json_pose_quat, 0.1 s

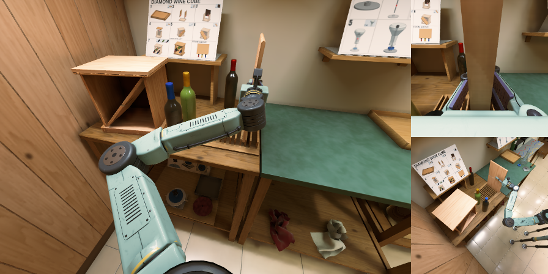R 812 -263 294, 93 -37 0, -37 -93 0, 12. Base. Camera 242 -10 507, 77 -9 -63, -11 -99 0
{"arm": {"position": [0.812, -0.263, 0.294], "rotation": [0.132, 0.696, -0.132, 0.694], "gripper": 0.012}, "base": [0.000, 0.000, 0.000]}

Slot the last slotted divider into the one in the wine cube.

{"arm": {"position": [0.806, -0.254, 0.298], "rotation": [0.143, 0.679, -0.127, 0.709], "gripper": 0.000}}
